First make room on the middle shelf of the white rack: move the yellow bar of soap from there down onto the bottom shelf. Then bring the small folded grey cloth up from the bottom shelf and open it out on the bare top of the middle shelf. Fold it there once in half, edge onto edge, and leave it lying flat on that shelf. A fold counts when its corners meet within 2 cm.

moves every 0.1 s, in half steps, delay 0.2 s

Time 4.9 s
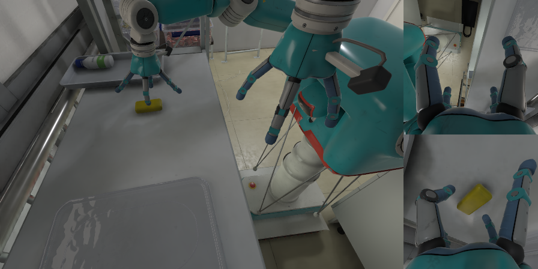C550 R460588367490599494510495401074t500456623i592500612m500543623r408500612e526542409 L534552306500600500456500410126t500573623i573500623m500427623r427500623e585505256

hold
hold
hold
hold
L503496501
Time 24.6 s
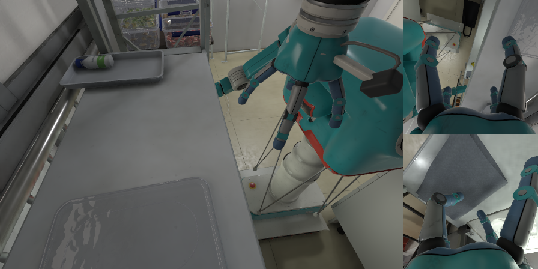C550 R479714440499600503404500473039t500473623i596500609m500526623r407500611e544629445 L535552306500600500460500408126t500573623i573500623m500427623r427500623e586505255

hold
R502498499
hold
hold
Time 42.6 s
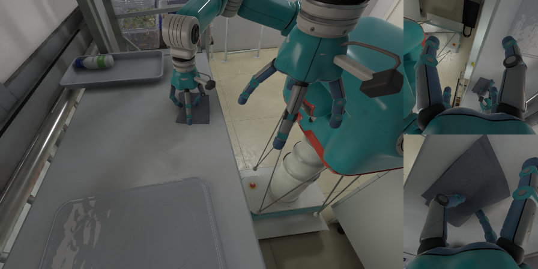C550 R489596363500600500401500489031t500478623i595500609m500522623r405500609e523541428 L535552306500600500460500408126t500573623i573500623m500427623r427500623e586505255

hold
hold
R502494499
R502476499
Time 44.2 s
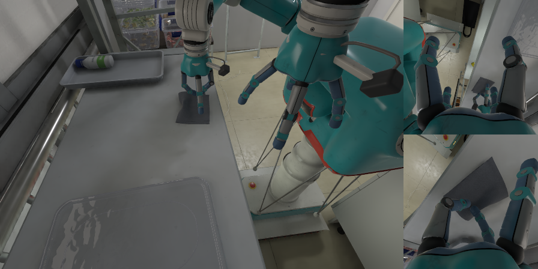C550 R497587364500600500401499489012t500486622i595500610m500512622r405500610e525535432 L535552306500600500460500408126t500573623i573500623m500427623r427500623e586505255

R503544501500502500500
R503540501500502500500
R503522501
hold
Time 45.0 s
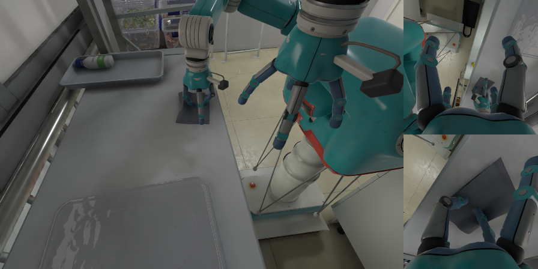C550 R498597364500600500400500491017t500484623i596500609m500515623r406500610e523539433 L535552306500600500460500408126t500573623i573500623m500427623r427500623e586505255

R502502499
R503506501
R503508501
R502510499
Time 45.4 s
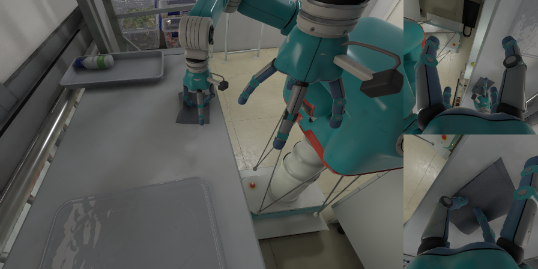C550 R498597364500600500400500491017t500485623i596500609m500515623r406500610e523540433 L535552306500600500460500408126t500573623i573500623m500427623r427500623e586505255

hold
R501508502
R501506502t500498502
Rm500502501
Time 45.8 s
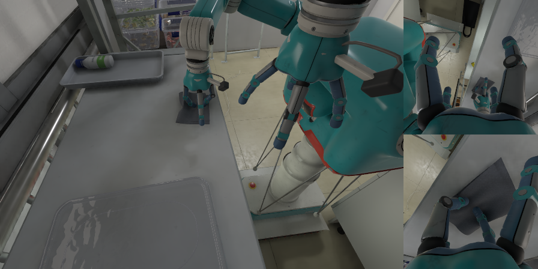C550 R498597364499600500400499491015t500486622i596500609m500514622r406500610e523540433 L535552306500600500460500408126t500573623i573500623m500427623r427500623e586505255

Rt500497502
R501508502t500501500m500497499r498500498
Rt500507496i497500503m500488494r501500500
Rt500513493i495500504m500480489r503500503
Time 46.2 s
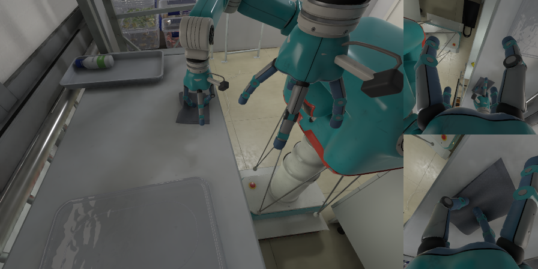C550 R498597364500600500400500491014t500487622i596500609m500514622r406500610e523540433 L535552306500600500460500408126t500573623i573500623m500427623r427500623e586505255

Rt500511494i495500504m500482489r505500504
R502502499i495500504m500487492r505500504
R502504499i495500504r505500503
R500506500i494500504r504500503
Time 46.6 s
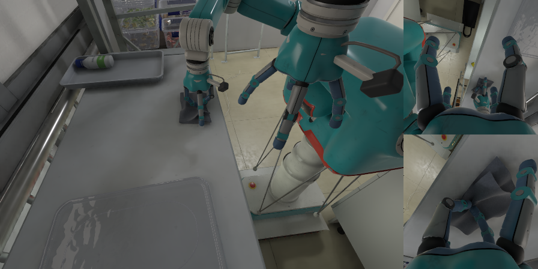C550 R498598364500600500400500491000t500493619i590500613m500506619r412500615e523540433 L535552306500600500460500408126t500573623i573500623m500427623r427500623e586505255

Ri494500504r503500502
Ri494500504r504500503
R502508499i494500503r502500501
hold
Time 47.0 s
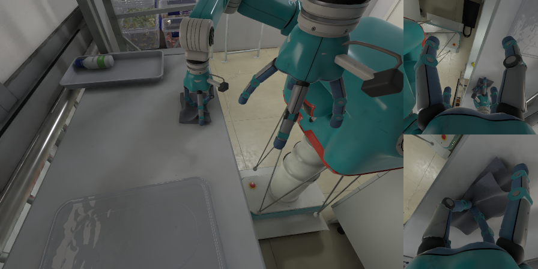C550 R498598364500600500400499491000t500493619i584500618m500506619r415500618e523540433 L535552306500600500460500408126t500573623i573500623m500427623r427500623e586505255

Rt500508496i497500502r499500500
Ri496500502
hold
Ri498500501r499500499
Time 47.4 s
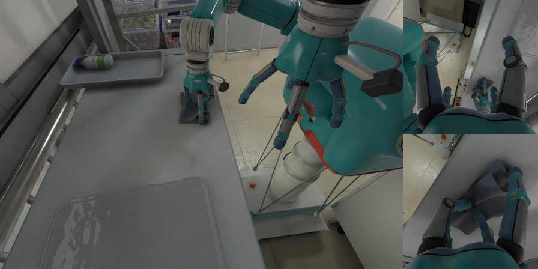C550 R498598364499600500400499491000t500493619i579500620m500506619r417500619e523540433 L535552306500600500460500408126t500573623i573500623m500427623r427500623e586505255

R500506500i498500500r502500501
hold
Ri499500500m500486492r503500502
Rr503500502
Rr502500501
Rt500509495r501500500
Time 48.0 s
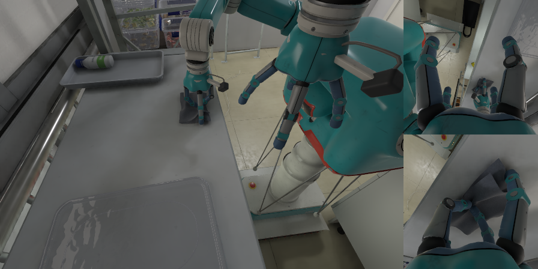C550 R498598364500600500400499491000t500493619i575500621m500506619r418500619e523540433 L535552306500600500460500408126t500573623i573500623m500427623r427500623e586505255

R500494500m500486491
R501488502r501500500
R497478503r503500501
R490468501
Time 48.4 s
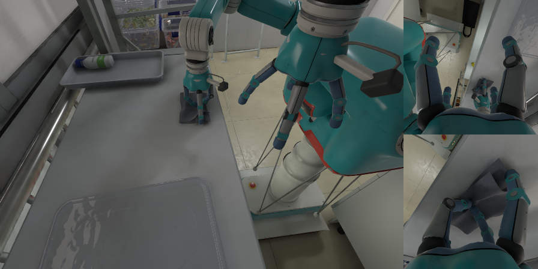C550 R497597364500600500400500491000t500493620i576500621m500506619r421500620e523540433 L535552306500600500460500408126t500573623i573500623m500427623r427500623e586505255

R482464498r503500501
R478466497
R476468498
R478470499
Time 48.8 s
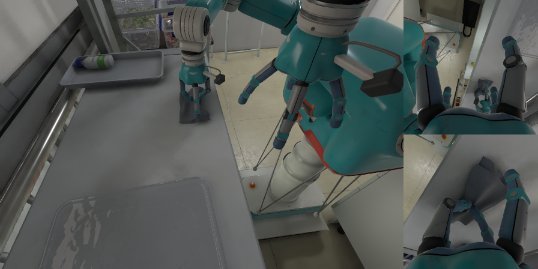C550 R494591364500600500400500490000t500493620i576500621m500506619r424500622e524538431 L535552306500600500460500408126t500573623i573500623m500427623r427500623e586505255

R487476498
R496488499
hold
hold
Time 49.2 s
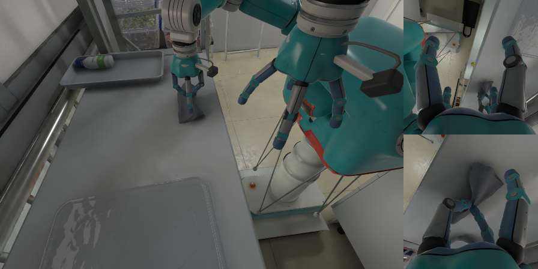C550 R490586364500600500400500490000t500493620i576500621m500506619r425500622e524537428 L535552306500600500460500408126t500573623i573500623m500427623r427500623e586505255

hold
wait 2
R524498502
R547500503
R556500504e506484525
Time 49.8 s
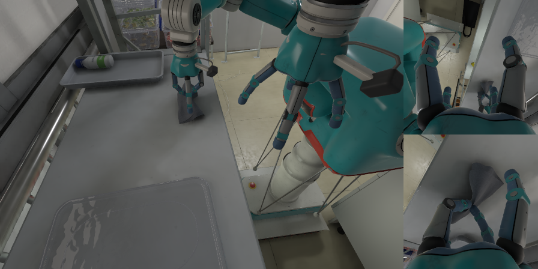C550 R491587364500600500400500491000t500493620i576500621m500506619r425500622e524537430 L535552306500600500460500408126t500573623i573500623m500427623r427500623e586505255

R557502506e507482521
R557506506
R554508505
R554510505
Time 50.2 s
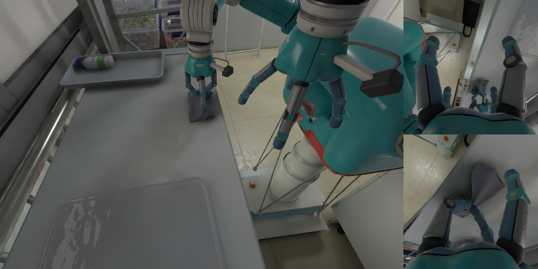C550 R503588365499600500400499491000t500493620i576500621m500506619r425500622e526534435 L535552306500600500460500408126t500573623i573500623m500427623r427500623e586505255

R553514505
R542518505
R526522502
R502522499
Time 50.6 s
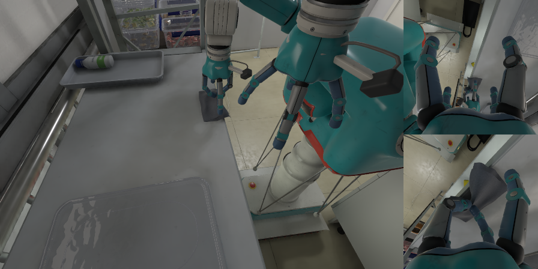C550 R514591366499600500400499490000t500493620i576500621m500506619r425500622e526533438 L535552306500600500460500408126t500573623i573500623m500427623r427500623e586505255

R480518498
R468510498
R463502498
R463498496
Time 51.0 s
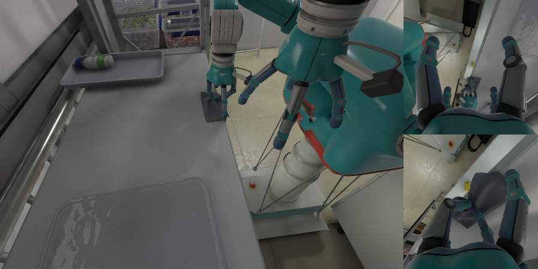C550 R512596366500600500400500491000t500493620i576500621m500506619r425500622e525536437 L535552306500600500460500408126t500573623i573500623m500427623r427500623e586505255

R465500495
R467500496
R470500498
R482498498e501496491
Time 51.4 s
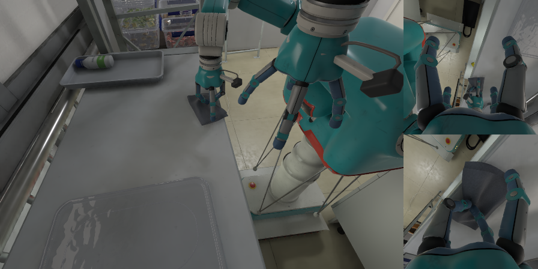C550 R504596365500600500400500491000t500493620i576500621m500506619r425500622e523539435 L535552306500600500460500408126t500573623i573500623m500427623r427500623e586505255

Re503492497
hold
hold
R501498502
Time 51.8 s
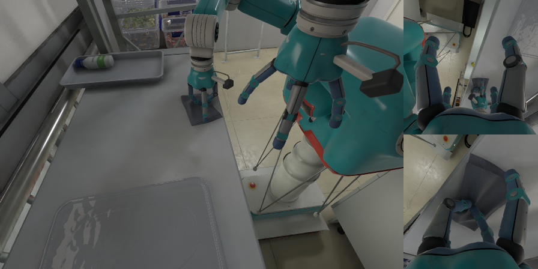C550 R501596365500600500400500491000t500493620i576500621m500506619r425500622e524538434 L535552306500600500460500408126t500573623i573500623m500427623r427500623e586505255

hold
R500498500500504500500
R494498500500510500500
R491498499500514500500
R489498499500514500500
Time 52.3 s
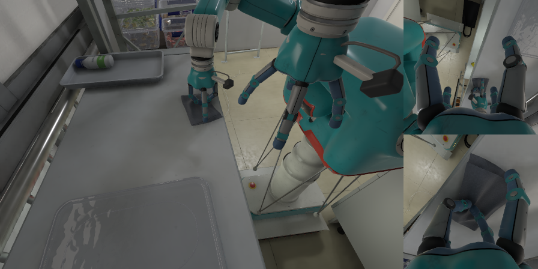C550 R501596365500600500400500493000t500493620i576500621m500506619r425500622e524538434 L535552306500600500460500408126t500573623i573500623m500427623r427500623e586505255

R491498499500512500500
R494498500500510500500
R497498499500506500500t500508495i502500500m500488492r498500499
Rt500499499i509500496m500499498r491500496
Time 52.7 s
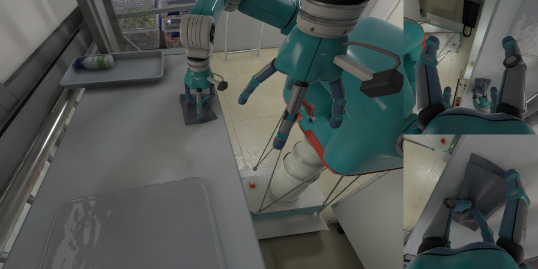C550 R498597364500600500400500503000t500493620i576500621m500506619r425500622e523539433 L535552306500600500460500408126t500573623i573500623m500427623r427500623e586505255

R502496499t500489503i517500489m500511503r484500491
Rt500486503i515500490m500516504r485500491
Rt500487503i512500491m500515504r489500492
Rt500494501r493500494
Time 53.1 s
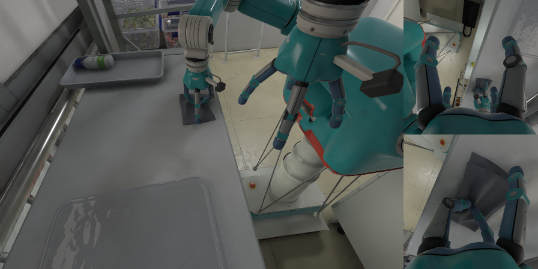C550 R498597364500600500400500504010t500487621i587500616m500510620r413500616e523539432 L535552306500600500460500408126t500573623i573500623m500427623r427500623e586505255

hold
Rm500501500r497500497
Rr498500498
hold
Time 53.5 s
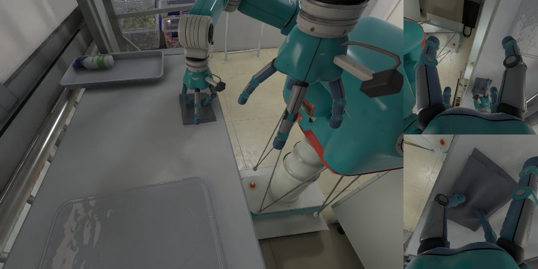C550 R498596364500600500400500504031t500478623i596500609m500522623r407500612e523539432 L535552306500600500460500408126t500573623i573500623m500427623r427500623e586505255

hold
Rr498500498
R503486501
R503466501r498500498
R504452507500496500500r498500498
R508450518500488500500r498500498
R510456524501484502500
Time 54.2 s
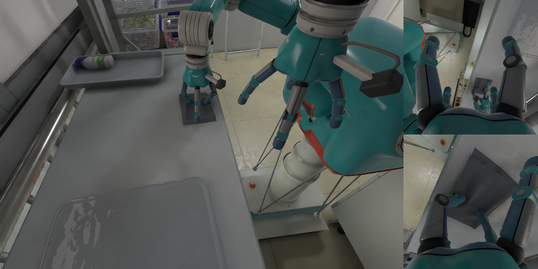C550 R498592365500600500400500504031t500478623i596500609m500522623r409500613e524537433 L535552306500600500460500408126t500573623i573500623m500427623r427500623e586505255

R510468522500486500500
R507480515500490500500r496500497
R504490507
hold
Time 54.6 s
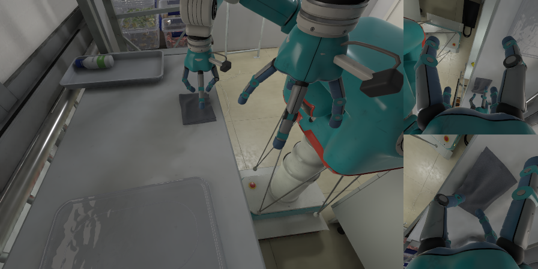C550 R500584369500600500400500493031t500478623i596500609m500522623r410500614e526534437 L535552306500600500460500408126t500573623i573500623m500427623r427500623e586505255

Rr497500497
Rr497500497
R503498497500504500500t500505500m500495500
R505500490500514500500
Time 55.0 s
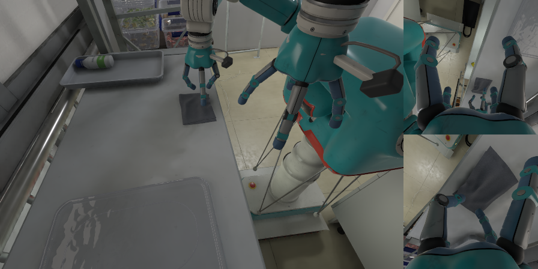C550 R500584370500600500400500493030t500478623i596500609m500522623r407500612e526534438 L535552306500600500460500408126t500573623i573500623m500427623r427500623e586505255

R506502481501522502500t500505500m500495500
R507504477501528502500t500505500m500495500
R508506474501532502500t500501499m500498499e504492473
R510506473501534502500t500506497i498500501m500490496r498500498e504492473
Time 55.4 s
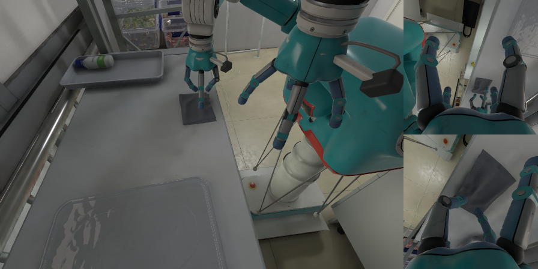C550 R501585366499600500400499508019t500484623i596500609m500516623r407500612e526533434 L535552306500600500460500408126t500573623i573500623m500427623r427500623e586505255

R511506471501536502500t500502499i500500499m500497499r497500497e503494472
R509506471501536502500t500507497i498500502m500490495r498500498e503496472
R509506471499536503500t500511495i497500503m500485492r501500500e503496472
R511504471499536503500t500512493i495500504m500483489r503500502
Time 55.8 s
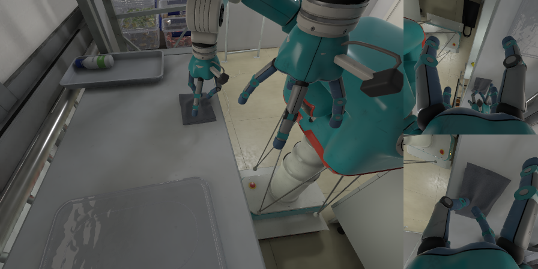C550 R503587359498600502407498537004t500490620i595500610m500508619r408500612e527532428 L535552306500600500460500408126t500573623i573500623m500427623r427500623e586505255

R511504471501534502500t500495503i502500498m500505504r495500496
R509506471500534500500t500493504m500510506
R508506474500532500500t500494504
R507508478501526502500m500506503
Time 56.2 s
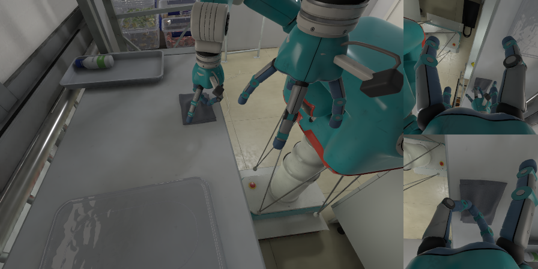C550 R504589353498600502418497558004t500490621i594500610m500507620r408500612e527531422 L535552306500600500460500408126t500573623i573500623m500427623r427500623e586505255

R506512485499518503500r498500498
R504520494
R504518499500502500500
R502508499r498500498
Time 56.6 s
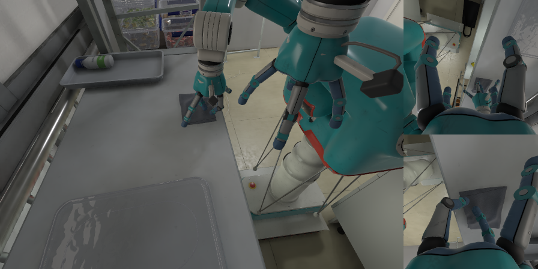C550 R505593350497600502427496569012t500487623i596500609m500513623r405500610e528532418 L535552306500600500460500408126t500573623i573500623m500427623r427500623e586505255

hold
hold
hold
R501510502
R501520502
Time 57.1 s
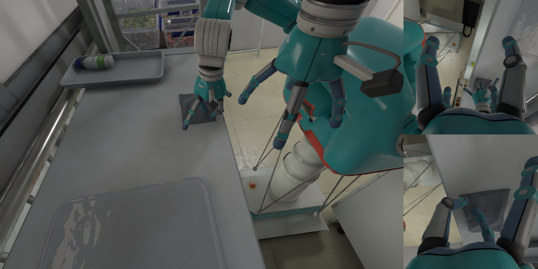C550 R505593350497600503428496569013t500487623i596500609m500513623r406500610e527533418 L535552306500600500460500408126t500573623i573500623m500427623r427500623e586505255

R501516502
R503504501
hold
hold
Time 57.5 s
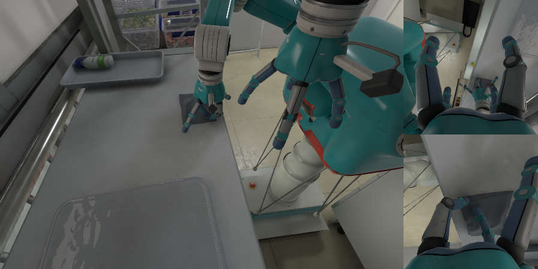C550 R505597350497600503428496569013t500487623i596500609m500513623r406500610e526535418 L535552306500600500460500408126t500573623i573500623m500427623r427500623e586505255

hold
R502498499
R502500499
R502502499
R503502501
R503502501
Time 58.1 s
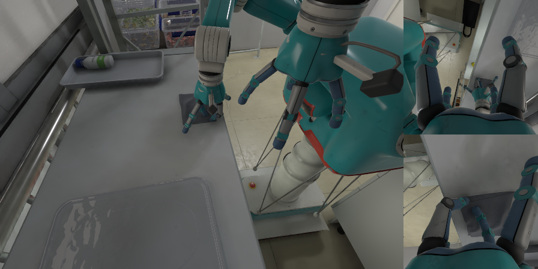C550 R505597350497600502428496569012t500487623i596500609m500513623r406500610e526535418 L535552306500600500460500408126t500573623i573500623m500427623r427500623e586505255

R501502502t500497500m500503500
R499502503t500496500m500504500
Rt500494500m500506500
R497500505t500492501m500507500
R497500505t500491501m500508500
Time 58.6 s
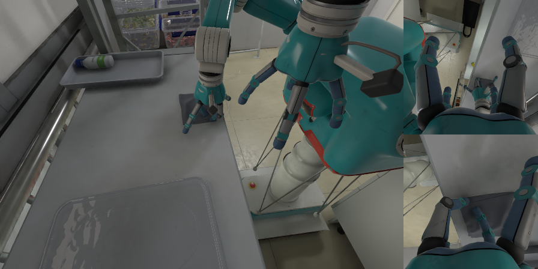C550 R505598350497600502428496569015t500486622i596500609m500514623r406500610e526535419 L535552306500600500460500408126t500573623i573500623m500427623r427500623e586505255

R497502505t500491502m500508501
R497502505t500489502
R497502505m500503501
R497502503t500488501m500504500
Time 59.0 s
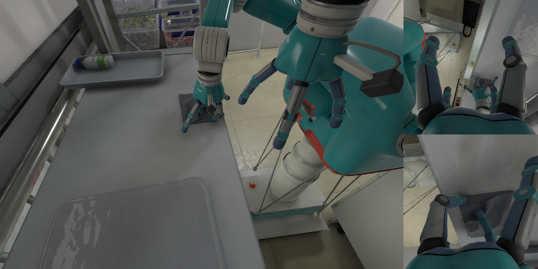C550 R504598351497600502428496569029t500480622i596500609m500522623r405500610e526535420 L535552306500600500460500408126t500573623i573500623m500427623r427500623e586505255

R497502503m500503500
R497502505t500489501m500505500
R497502505t500491501
R497500505t500490501m500505500
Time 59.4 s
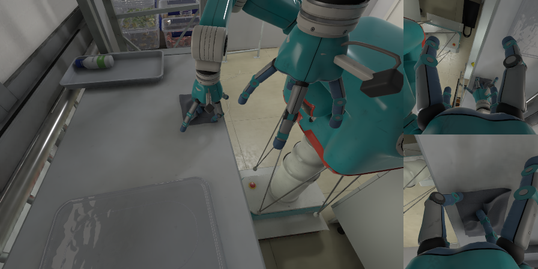C550 R503597352497600502428497569041t500471622i596500609m500526623r405500610e526535420 L535552306500600500460500408126t500573623i573500623m500427623r427500623e586505255

R497502505
R497502505t500492501m500505500
R497502505t500495501
R497500503
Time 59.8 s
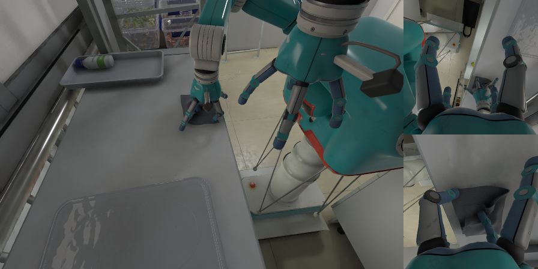C550 R503597353498600502428497569054t500463623i596500609m500530623r405500610e526535421 L535552306500600500460500408126t500573623i573500623m500427623r427500623e586505255

R499502503t500502500m500494499r499500499
R501502502t500511498i497500503m500485496r501500501
Rt500517496i495500504m500477492r504500503
Rt500516496i495500504m500481493r506500505
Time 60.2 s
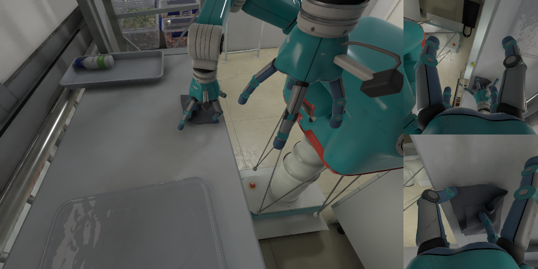C550 R502597353498600502428497569055t500461623i596500608m500530623r405500610e526536421 L535552306500600500460500408126t500573623i573500623m500427623r427500623e586505255

Rt500508499i495500504m500491498r506500504
Rt500501501i495500504m500500502r505500504
Rt500498502i494500504m500504504r506500504
Ri494500504r505500503
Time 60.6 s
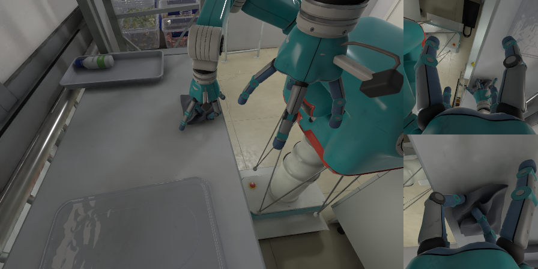C550 R502598354497600502428496569019t500478620i590500613m500511617r412500615e525536421 L535552306500600500460500408126t500573623i573500623m500427623r427500623e586505255

Rt500499502i495500503m500503503r501500501
Rr500500499
Rt500498501i501500499m500502501r498500498
Rt500498501i504500498m500501501r497500497
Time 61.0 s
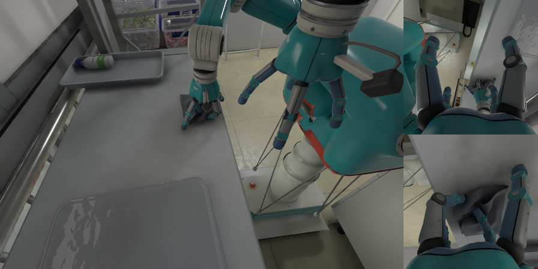C550 R502598354497600502428496569025t500477622i583500618m500516621r416500618e526536421 L535552306500600500460500408126t500573623i573500623m500427623r427500623e586505255

R502496499i505500497r496500497
R502484499499500498500t500499501i505500497m500501501r495500497
R500470500497500497500t500500501i503500497m500503501r495500497
R496460506t500502501i507500494m500505501r493500495
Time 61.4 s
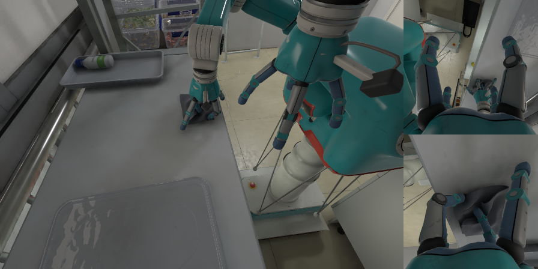C550 R502597354498600502428497569027t500476622i588500615m500517622r412500614e526535421 L535552306500600500460500408126t500573623i573500623m500427623r427500623e586505255

R491456510497500499500m500505501r494500495
R485462511
R481472513
R486482509i505500496r498500498
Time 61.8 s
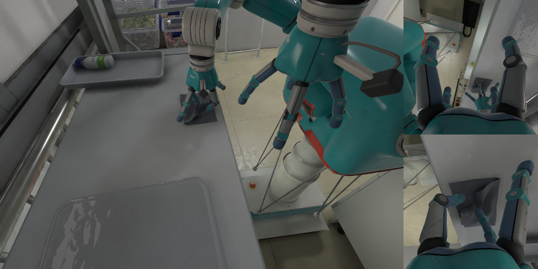C550 R499588356499600500427499569030t500478623i591500613m500522623r405500610e526533423 L535552306500600500460500408126t500573623i573500623m500427623r427500623e586505255

hold
R502496499500500500500i503500497
Ri502500498
R503498501500502500500t500498500i502500498m500502500
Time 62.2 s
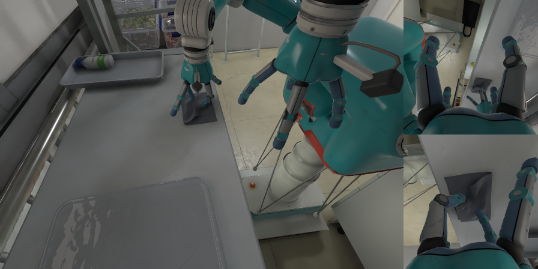C550 R498586356500600500428500569030t500478623i594500610m500522623r406500610e526533423 L535552306500600500460500408126t500573623i573500623m500427623r427500623e586505255

R503498503500508500500t500497500m500503500
R507500508500514500500
R510502511500522500500i503500497
R511502515500528500500
R512502517500530500500i503500497
